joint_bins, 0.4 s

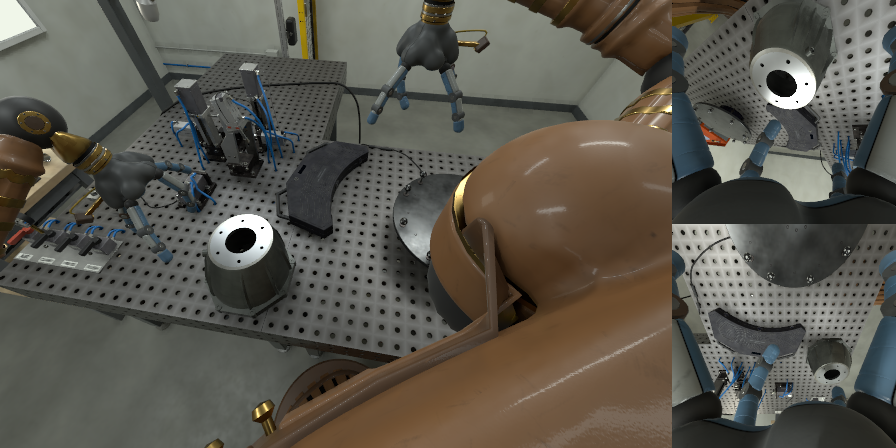R joints 93 101 -73 111 -73 102 111, 491 -574 495, 0 0 -100, 0 100 0, 195, tips 0 -141 159, 139 0 161, 0 139 161, -23 0 180. L joints 32 67 -64 99 91 -103 -51, 647 35 349, -18 -38 -91, 38 82 -42, 141, tips 0 141 159, 140 0 161, 0 -20 179, -140 0 161. Torso joints 460. Camera 96 -46 844, 48 -34 -81, -58 -81 0

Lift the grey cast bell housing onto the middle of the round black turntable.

127 125 128 134 127 124 129 255 128 128 128 128 128 128 128 128 128 128 128 128 130 132 122 129 132 134 128 184 128 128 128 128 128 128 128 128 128 128 128 128 128
